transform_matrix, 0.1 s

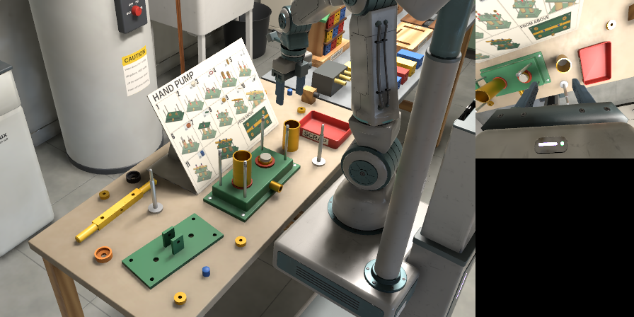R 391 -161 201, 0 1 -100, -15 -99 -1, 70. Base. Camera -292 920 965, 49 -62 -61, -78 -63 0
matrix: 0.989 -0.146 0.004 0.391 -0.146 -0.989 0.007 -0.161 0.003 -0.008 -1.000 0.201; gripper: 0.070
base: 0.000 0.000 0.000

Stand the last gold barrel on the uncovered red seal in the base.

matrix: 1.000 -0.006 0.009 0.394 -0.006 -1.000 0.001 -0.185 0.009 -0.001 -1.000 0.180
